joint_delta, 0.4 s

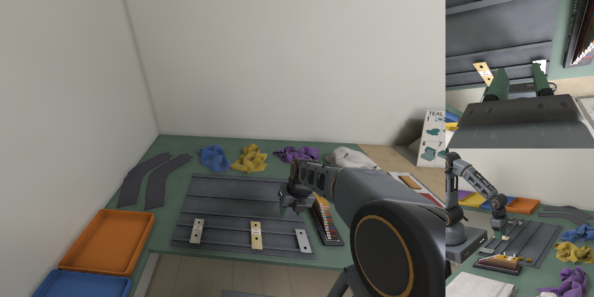R joints 4 1 125 0 53 -7, 397 -23 103, 0 -1 -100, 5 -100 1, 44. Torso joints 405. Base. Camera 26 176 628, 80 9 -59, 11 -99 0

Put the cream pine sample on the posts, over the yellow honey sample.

R359448604505449651500 B500500500
